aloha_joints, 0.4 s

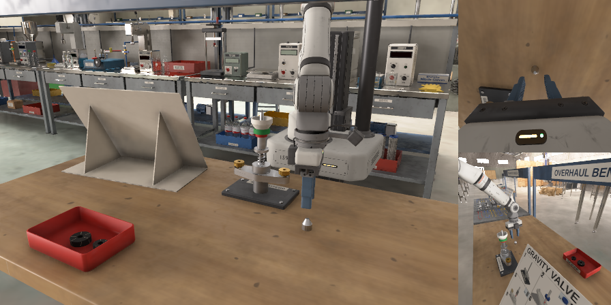R joints -20 33 102 0 45 -83, 566 182 75, 0 0 -100, 97 22 0, 40. Torso joints 505. Base. Camera 1275 421 420, -81 -50 -31, -52 85 -1
[-0.345, 0.571, 1.779, 0.005, 0.793, -1.454, 0.36, 0.505, 0.000, 0.000, 0.000]

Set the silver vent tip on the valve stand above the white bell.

[-0.346, 0.582, 1.785, 0.003, 0.770, -1.759, 0.36, 0.505, 0.000, 0.000, 0.000]
